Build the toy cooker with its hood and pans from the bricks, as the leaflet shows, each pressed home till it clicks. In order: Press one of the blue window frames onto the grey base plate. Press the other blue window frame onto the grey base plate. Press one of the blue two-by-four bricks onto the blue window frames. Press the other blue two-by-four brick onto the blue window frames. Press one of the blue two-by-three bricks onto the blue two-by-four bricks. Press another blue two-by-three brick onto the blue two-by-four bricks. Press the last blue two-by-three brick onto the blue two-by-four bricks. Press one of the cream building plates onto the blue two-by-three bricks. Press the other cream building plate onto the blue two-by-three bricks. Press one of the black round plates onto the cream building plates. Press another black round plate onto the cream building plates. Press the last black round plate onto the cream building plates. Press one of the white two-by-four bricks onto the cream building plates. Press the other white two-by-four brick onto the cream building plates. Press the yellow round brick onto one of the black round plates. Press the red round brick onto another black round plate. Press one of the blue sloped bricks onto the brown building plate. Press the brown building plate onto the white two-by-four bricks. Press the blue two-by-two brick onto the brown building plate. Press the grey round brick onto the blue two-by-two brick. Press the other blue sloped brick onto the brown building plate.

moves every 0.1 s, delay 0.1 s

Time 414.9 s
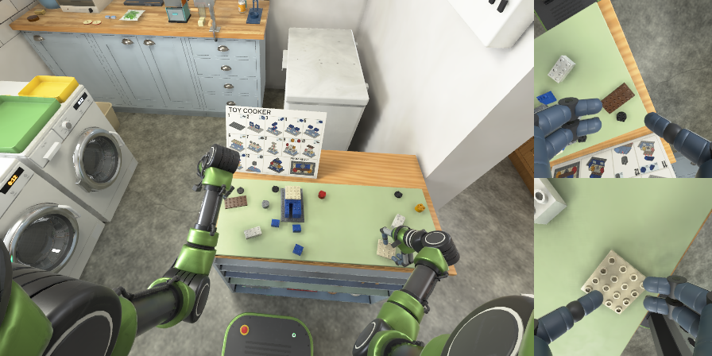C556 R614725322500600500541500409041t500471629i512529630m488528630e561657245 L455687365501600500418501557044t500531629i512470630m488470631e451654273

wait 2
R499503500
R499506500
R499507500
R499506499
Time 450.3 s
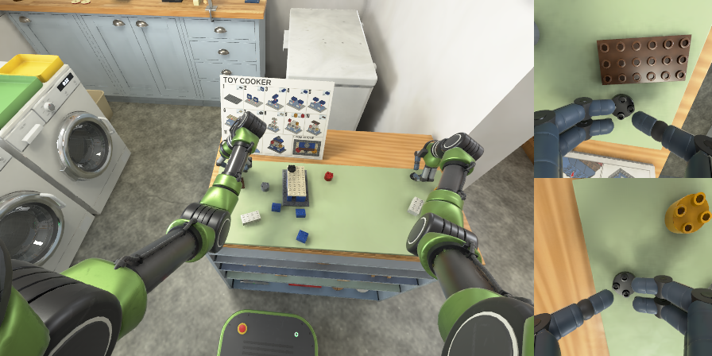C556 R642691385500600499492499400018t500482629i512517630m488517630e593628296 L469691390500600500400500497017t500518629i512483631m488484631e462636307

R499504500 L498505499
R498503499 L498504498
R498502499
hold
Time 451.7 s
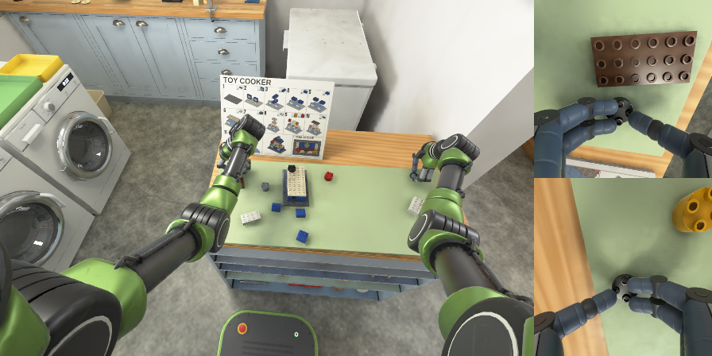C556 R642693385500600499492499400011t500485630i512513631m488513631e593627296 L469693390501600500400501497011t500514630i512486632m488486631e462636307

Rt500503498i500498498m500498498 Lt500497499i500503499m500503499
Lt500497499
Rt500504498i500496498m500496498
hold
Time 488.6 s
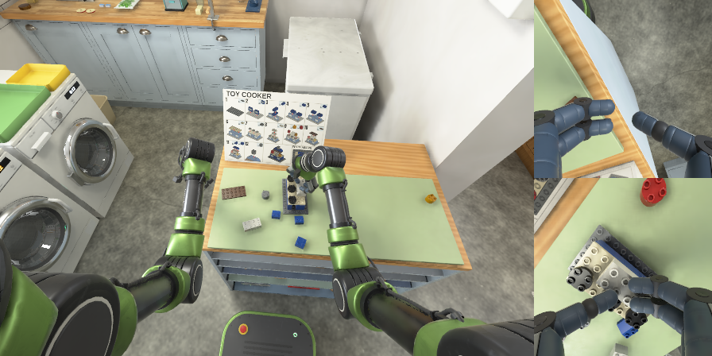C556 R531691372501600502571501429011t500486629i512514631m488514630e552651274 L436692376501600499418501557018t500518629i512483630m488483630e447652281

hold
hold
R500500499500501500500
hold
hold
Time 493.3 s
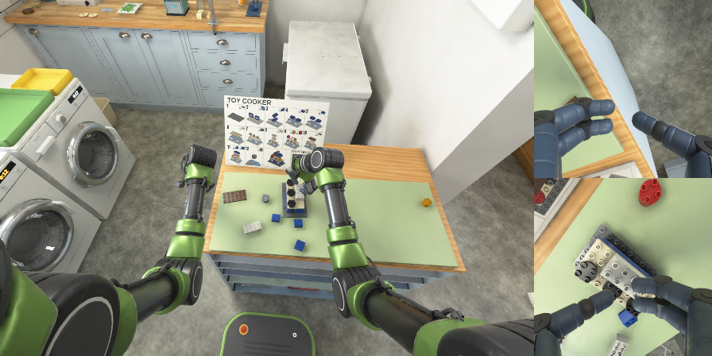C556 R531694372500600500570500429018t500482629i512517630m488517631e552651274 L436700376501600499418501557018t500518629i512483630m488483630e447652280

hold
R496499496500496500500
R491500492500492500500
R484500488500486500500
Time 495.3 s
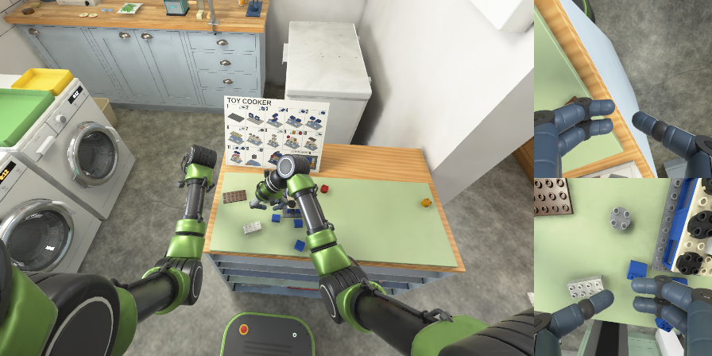C556 R501697350501600500596499528018t500482629i512517630m488517631e545650273 L436700376501600499418501557018t500518629i512483630m488483630e447652280

R481509485500477500500
R482509486500477500500
R484509487499477501500
R485509488499477501500
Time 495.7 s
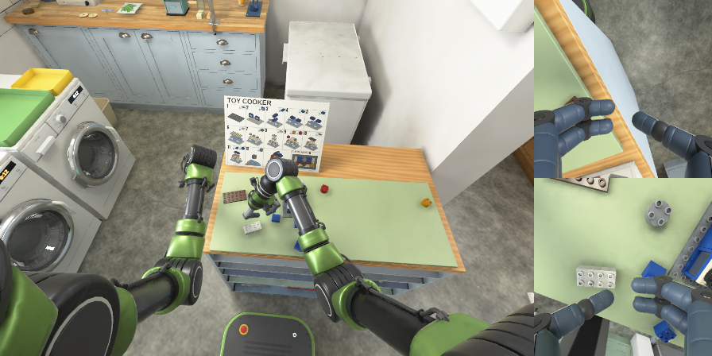C556 R495700346501600501587499549018t500482629i512517630m488517631e542650274 L436700376501600499418501557018t500518629i512483630m488483630e447652280

R485510488500477500500
R486511489500477500500
R487512490500477500500
R489514490500478500500
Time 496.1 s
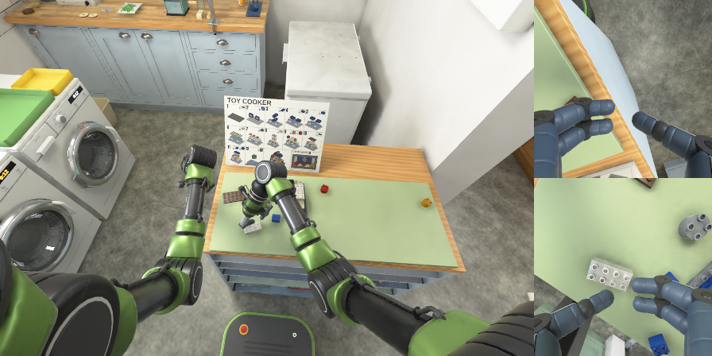C556 R489704342500600500568499573018t500482629i512517630m488517631e538648277 L436700376501600499418501557018t500518629i512483630m488483630e447652280

R490515491500478500500
R492513492500481500500
R494510494500485500500
R497506496500491500500
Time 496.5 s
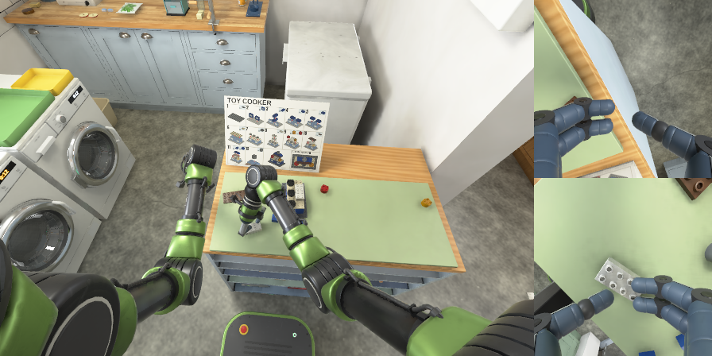C556 R486709340500600500551499586018t500482629i512517630m488517631e536646278 L436700376501600499418501557018t500518629i512483630m488483630e447652280

R499502498
R500500499
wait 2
R502503498
R503506497
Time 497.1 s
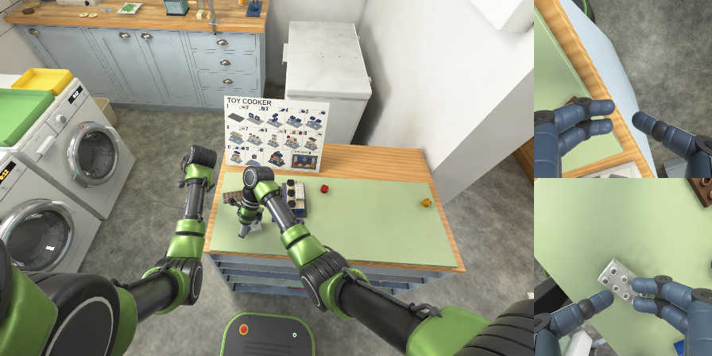C556 R486710340500600500546499589018t500482629i512517630m488517631e534646279 L436700376501600499418501557018t500518629i512483630m488483631e447652280

R503508497
R502507498
R501505498
R501503499
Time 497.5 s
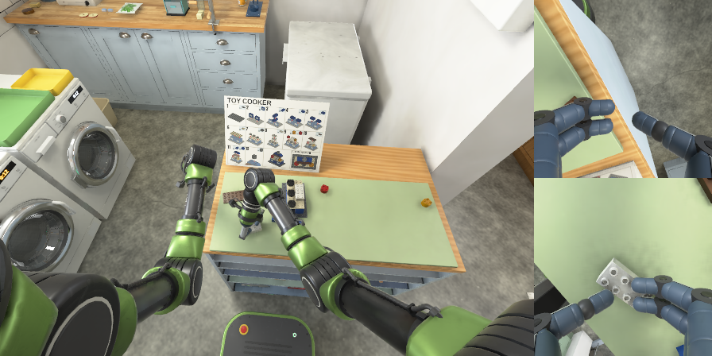C556 R486712339501600500546499589018t500482629i512517630m488517631e535646279 L436700376501600499418501557018t500518629i512483630m488483630e447652280

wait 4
R500499498m500501500
hold
hold
hold
Rt500504500i500496500m500496500
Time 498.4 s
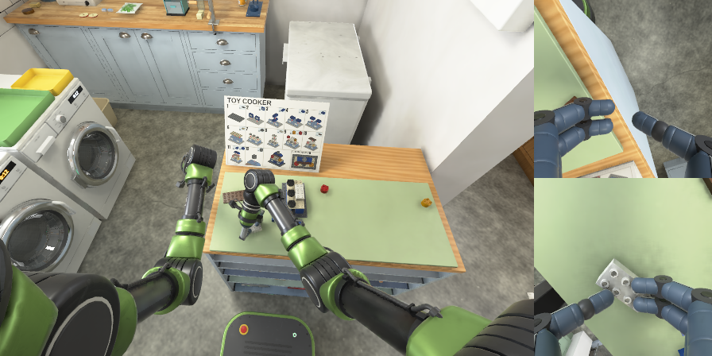C556 R486713339500600500546499589018t500482629i512517630m488518630e535646279 L436700376501600499418501557018t500518629i512483630m488483630e447652280

Rt500505500i500495500m500495500
Rm500495500
Rt500505500i500495500m500495500
Rt500502500i500500499m500500499
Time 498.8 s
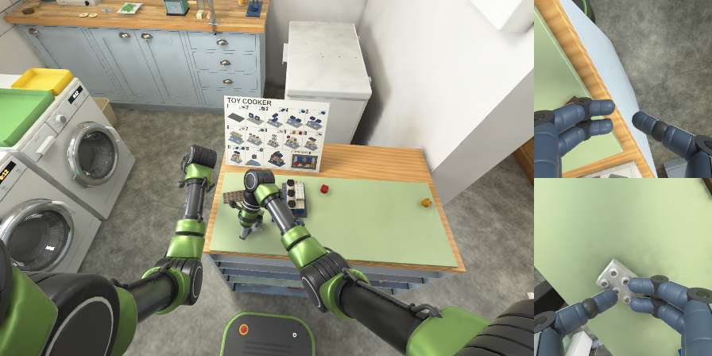C556 R486713339500600500546499589011t500486630i512514631m488514631e535646279 L436700376501600499418501557018t500518629i512483630m488483630e447652280

Rt500502499i500498499m500498499
Rt500503498i500497498m500497498 L501499499
Rt500503498
Ri500496498m500498499
Rt500503498
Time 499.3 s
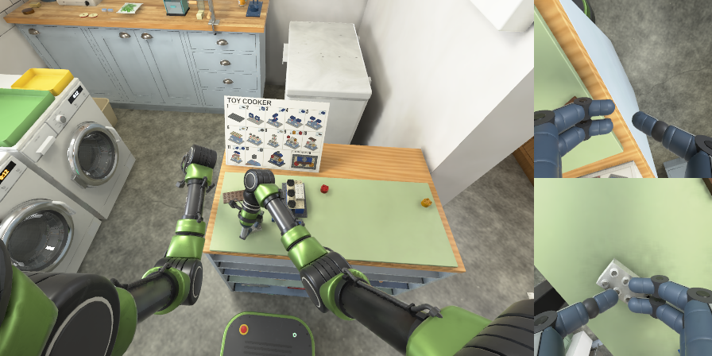C556 R486713339500600500546499589009t500487629i512514631m488512630e535646279 L436700376501600499418501557018t500518629i512483630m488483630e447652280

hold
hold
R501498499t500501500
R501496499i500499500
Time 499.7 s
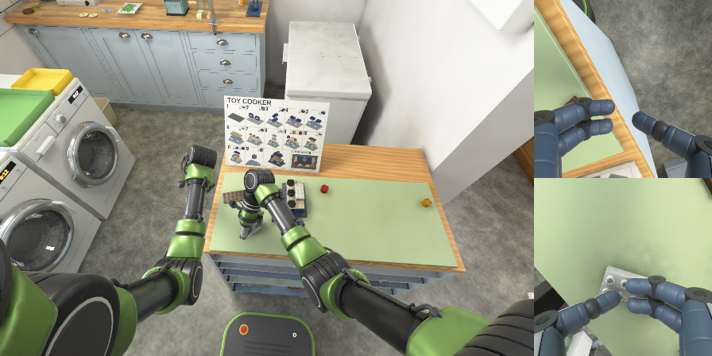C556 R486713339500600500546499589005t500489628i512511629m488511629e535646279 L436700376501600499418501557018t500518629i512483630m488483630e447652280

R501493499t500501502i500498501m500498501
R500493499t500503501i500497501m500497501
Rt500504501i500496501m500496501
Rt500504500i500496500m500496500
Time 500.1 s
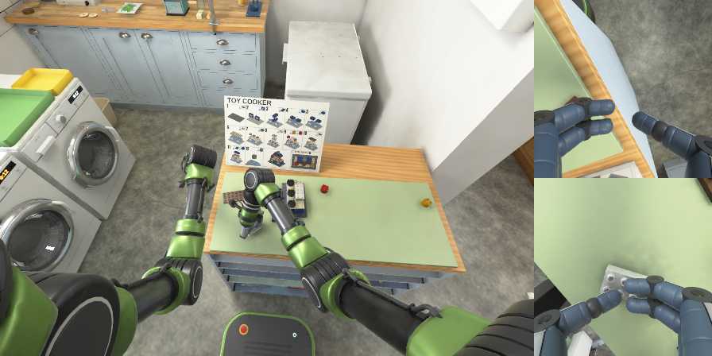C556 R486711339500600501546499589002t500490629i512509630m488510630e535646278 L436700376501600499418501557018t500518629i512483630m488483630e447652280

R501499499t500500501i500500501m500500501
Rt500502499i500498499m500498499
Rt500503498i500498499m500497499
R501499499m500497499 L501499498
R502496499500504500500t500499500i500501500m500501500 L503499497501501500500t500498499i500501499m500502499
R504492499500508500500t500492501i500507501m500507501 L506498495501503500500t500499500i500501500m500502500
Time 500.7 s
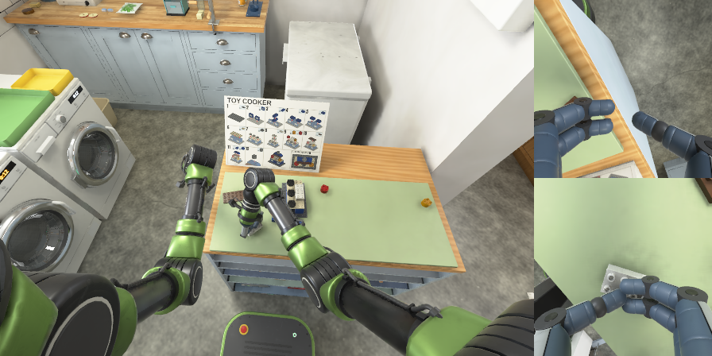C556 R486711339500600500547499589000t500495628i512505630m488505630e535646278 L436700376501600499418501557018t500518629i512483630m488483630e447652280

R508487500500515500500t500488501i500511500m500511500 L510498493500505500500t500498500i500501500m500501500
R512484502500520500500 L513498491500507500500t500497498i500503499m500502499
R515483503500523501500i500506500m500506500 L514499490500508500500t500501500i500499500m500500501
R518484504500524501500 L515498489500508500500t500501501i500500501m500500501
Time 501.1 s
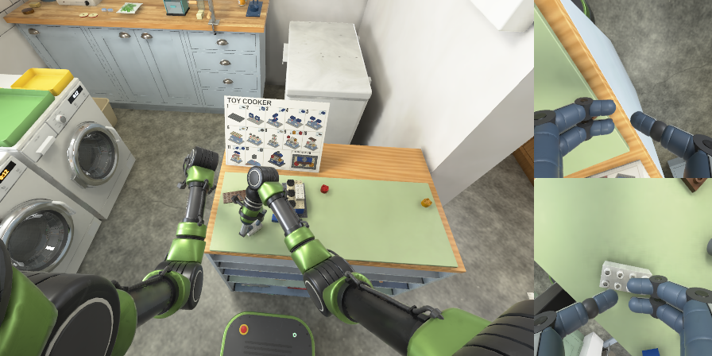C556 R489707340501600500561499579014t500484629i512515630m488515630e538648275 L439700374501600500421501562013t500515628i512485630m488485630e448653276

R520485503500524500500 L514499489500508500500
R522486503500524500500 L515499489500508500500
R526486502500524500500 L514499490500508500500
R530486502500524500500 L514499490500508500500
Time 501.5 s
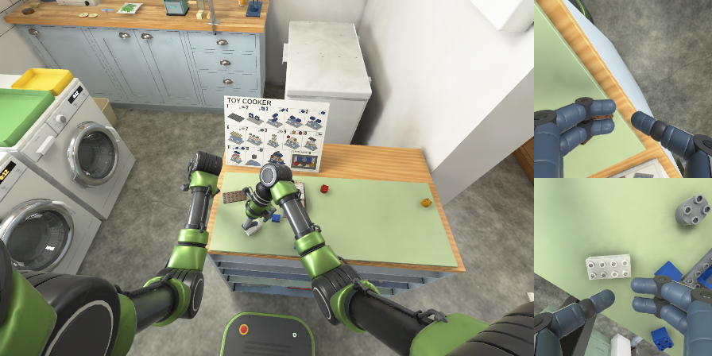C556 R495702341500600500581500559017t500483629i512517630m488517630e543651271 L444700371500600500428501569016t500517629i512484631m488484631e448654273

R535487502500524500500 L513499490500509500500
R540487502500524500500 L513499490500509500500
R545489503501524500500 L514499489500509500500
R548491503500524500500 L514500488500508500500
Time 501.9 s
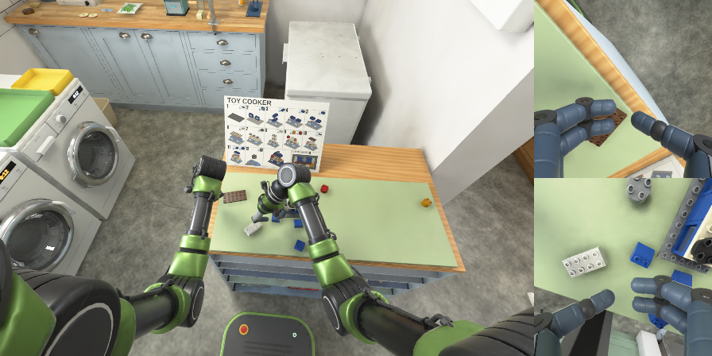C556 R505698342500600500593500537017t500483629i512517630m488517630e547653267 L448700368500600499434501575016t500517629i512484631m488484631e449655270

R549492502500524499500 L514500489501508500500
R549492501500524499500 L515500489501508500500
R548494500500524499500 L515500489500508499500
R548496501501524500500 L514500489500508499500
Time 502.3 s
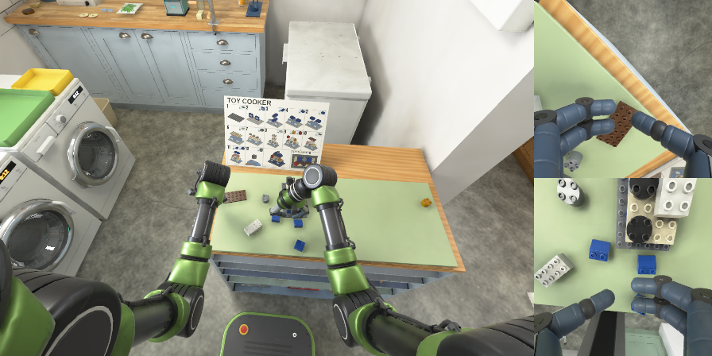C556 R521695343500600500599500510017t500483629i512517630m488517630e552655261 L452700365500600500442500581016t500517629i512484631m488484631e449656266

R549499502500524500500 L514500489500508500500
R550499505500524499500 L514499489500509500500
R551500507500524499500 L514498490500509500500
R552500508500524499500 L514500490500508500500
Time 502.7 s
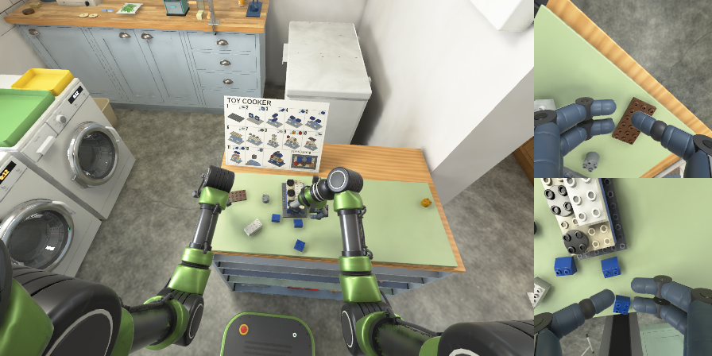C556 R540695345500600499598500478017t500483629i512517630m488517630e556656256 L458700361500600500451500587016t500517629i512484631m488484631e449657262

R553500509501524499500 L514500491500508500500
R555500509501524499500 L514500491500508500500
R555500510501525499500 L515499490500509500500
R555501510500525500500 L515500490500508500500
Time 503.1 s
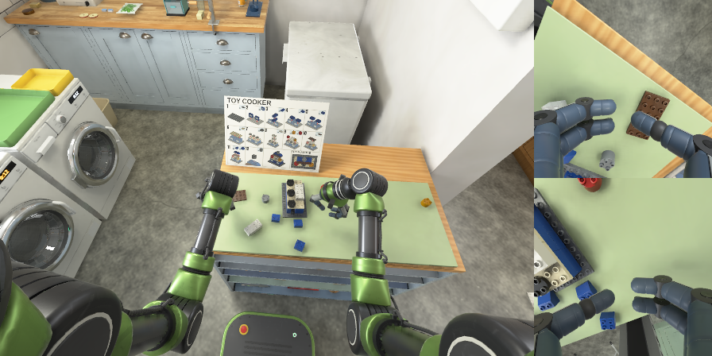C556 R555695348500600500589500455017t500483629i512517630m488517630e558656256 L462700359500600500458500591016t500517629i512484631m488484631e448657259

R556501510500524500500 L514499490500508500500
R558502510500524499500 L513499490500508499500
R558502511500524499500 L513498490500509499500
R558502512500524499500 L513498490500509500500
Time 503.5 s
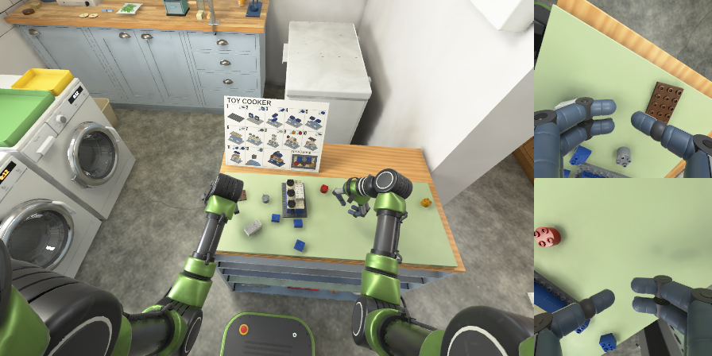C556 R574695351499600499573500432017t500483629i512517630m488517630e562655258 L467700356500600500467500595016t500517629i512484631m488484631e448657257

R557502511500523499500 L513498490501508500500
R557502511501523499500 L513499489500508500500
R556502510501523499500 L513500489500508500500
R556502511501523499500 L514501489500508500500
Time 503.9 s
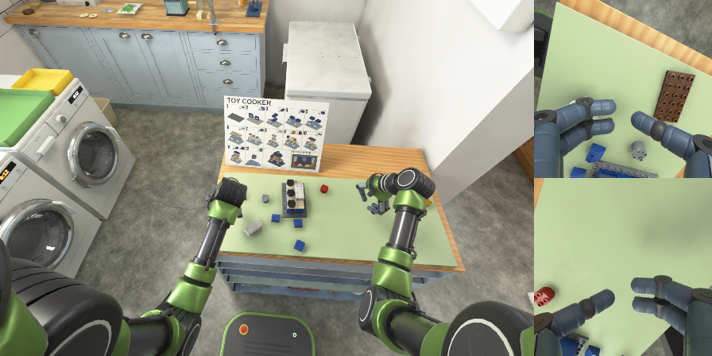C556 R594696355500600499552500414017t500483629i512517630m488517630e567654263 L471700353500600500477500597016t500517629i512484631m488484631e447657254

R556503511500523499500 L514503489500508500500
R556503511500523499500 L513505489500508499500
R556504511500523499500 L513507489500509499500
R557505511500523499500 L513507489500509499500
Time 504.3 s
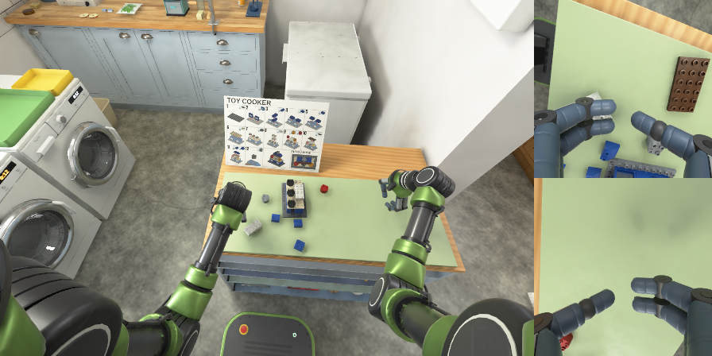C556 R615698360500600499524499403017t500483629i512517630m488517630e575650271 L476701349500600500487500599016t500517629i512484631m488484631e446657251

R557506511500523499500 L513508489500509500500
R558507511501523499500 L513509490500508500500
R557507511501523499500 L512510490500508500500
R557509509501523499500 L512510490500508500500
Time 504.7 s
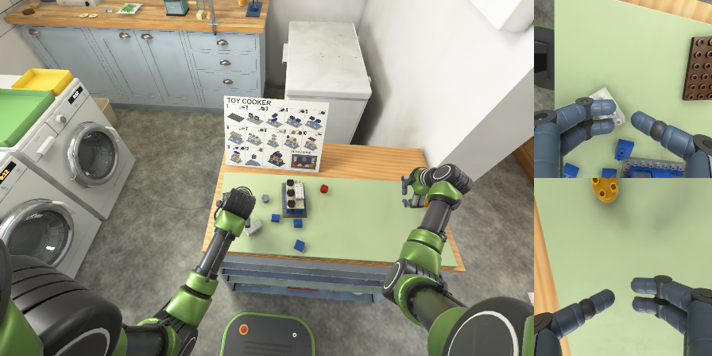C556 R635701364499600499497499400017t500483629i512517630m488517630e584644278 L481704346500600500497500600016t500517629i512484631m488484631e445657249

R554513508500522499500 L513510490500508500500
R551518507500520499500 L513510491500508500500
R543518506500517499500 L511509492501507499500
R533516505501513499500 L507507493500505499500
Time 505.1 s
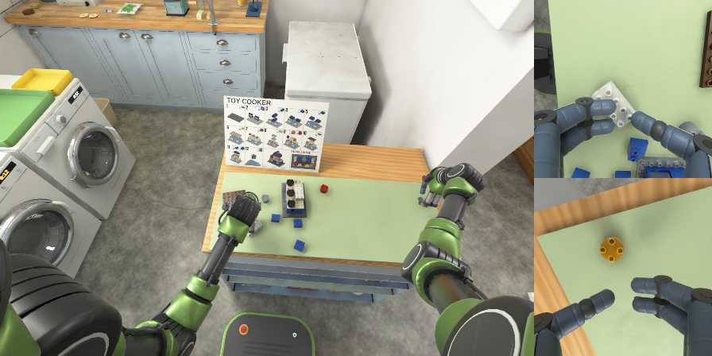C556 R651705367499600499475499403017t500483629i512517630m488517630e592638284 L485707343499600500506500600016t500517629i512484631m488484631e445657248

R519509502501508499500 L503504495500503499500
R508504500
L500500498
hold
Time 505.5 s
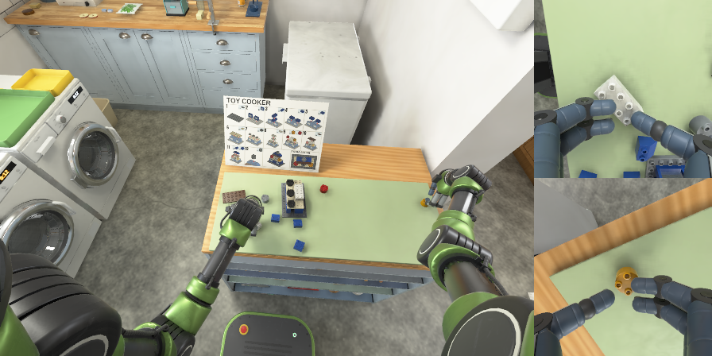C556 R659709368499600500463499407017t500483629i512517630m488517630e598631288 L487709341500600500510500599016t500517629i512484631m488484631e444657247

hold
hold
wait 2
R497498499
hold
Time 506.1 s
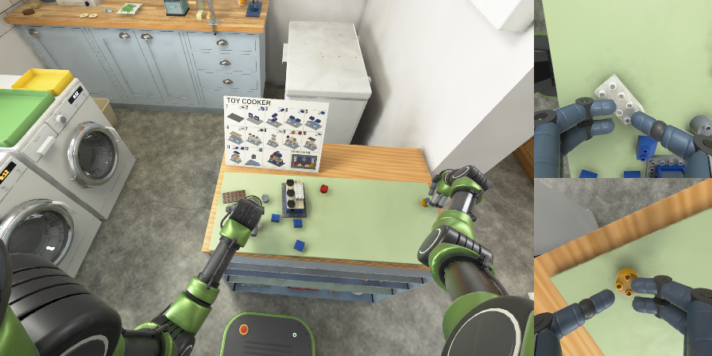C556 R660709368500600500463500407017t500483629i512517630m488517630e598631289 L487709341500600500511500599016t500517629i512484631m488484631e444657247

hold
hold
hold
R499498499 L498504499500501500500
L497509500
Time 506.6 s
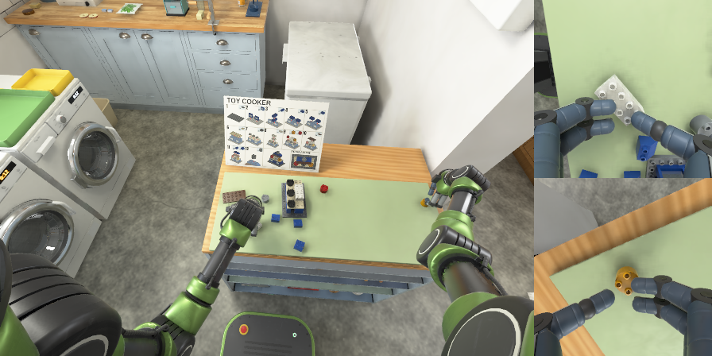C556 R659709368500600500463500407017t500483629i512517630m488517630e598631288 L487709341500600500511500599016t500517629i512484631m488484631e444657247

L498510499500501501500
L499508499
L499504499
L499502499
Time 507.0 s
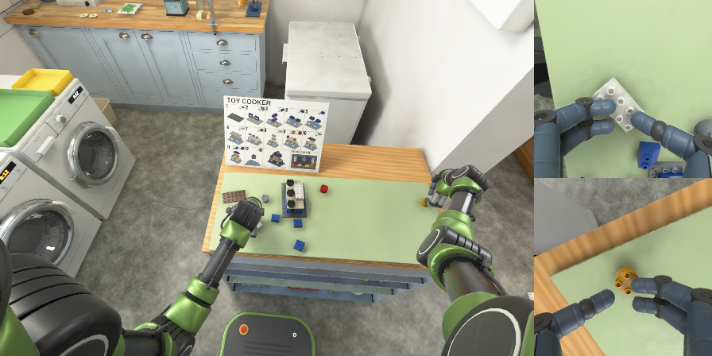C556 R659709368500600500463500407017t500483629i512517630m488517630e598631288 L487712341499600500512500599016t500517629i512484631m488484631e444657247

hold
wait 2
L499500500
hold
L499502500
